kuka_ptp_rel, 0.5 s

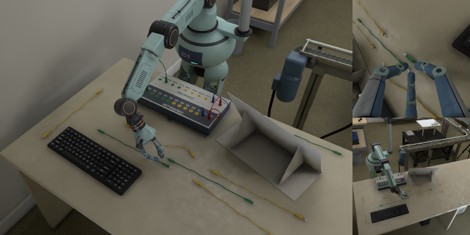R joints -6 82 35 41 62 73, 669 216 46, -2 58 -81, 2 -81 -58, 17, tips 0 -16 146, 14 8 147, -14 8 147. Torso joints 311. Base. Camera 1336 759 1147, -58 -39 -71, -56 83 0

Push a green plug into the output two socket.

PTP_REL {A1 -1.46, A2 5.67, A3 -7.64, A4 -1.35, A5 0.71, A6 3.04}
